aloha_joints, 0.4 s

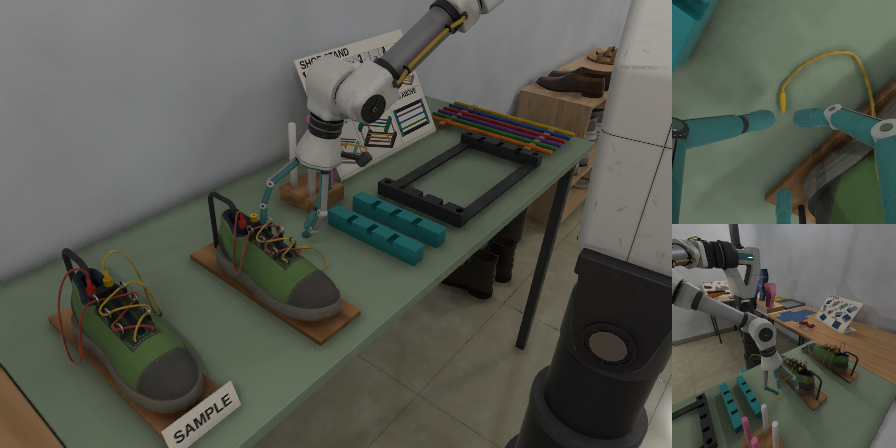R joints 87 43 -124 107 66 -47 -18, 565 -166 851, 17 13 -98, -7 99 12, 57, tips 0 -15 199, 14 8 200, -64 37 201. Torso joints 478. Camera -10 487 1419, 51 -67 -54, -80 -61 1
[1.515, 0.746, -2.168, 1.872, 1.143, -0.815, -0.309, 0.33, 0.000, -0.015, 0.199, 0.014, 0.008, 0.200, -0.064, 0.037, 0.201, 0.478]

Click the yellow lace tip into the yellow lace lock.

[1.490, 0.743, -2.171, 1.850, 1.125, -0.786, -0.329, 0.39, 0.000, -0.016, 0.199, 0.013, 0.007, 0.200, -0.080, 0.046, 0.197, 0.478]
